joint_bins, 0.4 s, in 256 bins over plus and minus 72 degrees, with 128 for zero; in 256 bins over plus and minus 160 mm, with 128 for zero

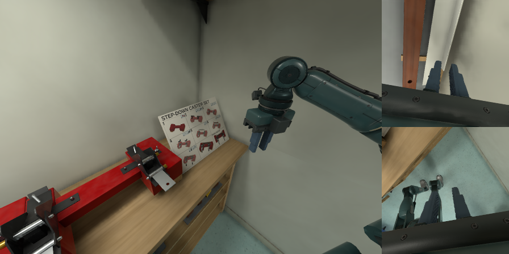R joints 91 69 -63 121 105 -113 55, 350 -299 270, 1 0 -100, 0 -100 0, 26. L joints 69 101 -86 72 98 -50 91, 334 744 99, 37 22 -90, 78 46 43, 17. Torso joints 428. Base. Head -15 31. Camera 116 -24 519, 83 -23 -52, -27 -96 0

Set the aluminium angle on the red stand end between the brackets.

128 128 128 128 128 128 128 59 124 118 121 117 134 138 123 38 128 128 128 128 128 128
